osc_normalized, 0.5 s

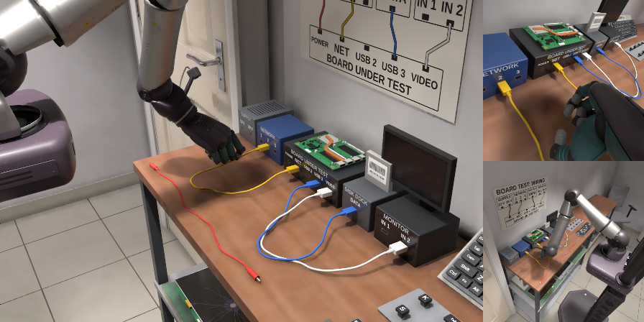R 505 140 54, 29 16 -94, 52 -85 1, 11, tips 18 28 106, 18 66 108, 6 43 74, -10 41 65, -22 40 58. Base. Camera 45 -872 637, 39 79 -47, 88 -47 -5

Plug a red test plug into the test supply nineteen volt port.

[-0.325, 0.265, -0.005, -0.039, 0.044, 0.532, 0.76, 0.000, 0.000, 0.000, 0.000, 0.000, 0.000, 0.000, 0.000, 0.000, 0.000, 0.000, 0.000, 0.001, -0.003, 0.007, 0.000, 0.000, 0.000]
